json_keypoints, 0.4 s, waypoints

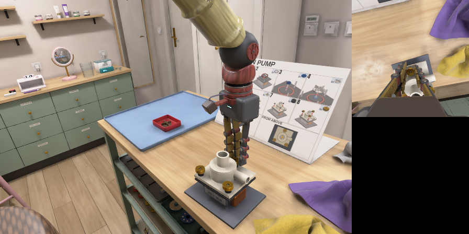R 631 -71 100, 1 0 -100, -23 -97 0, 22. Camera 209 -385 466, 54 73 -42, 77 -63 -11
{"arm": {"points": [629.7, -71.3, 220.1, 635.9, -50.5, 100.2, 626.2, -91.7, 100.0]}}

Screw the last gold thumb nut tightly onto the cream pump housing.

{"arm": {"points": [626.9, -75.2, 220.2, 648.7, -55.6, 100.3, 607.5, -95.6, 100.1]}}
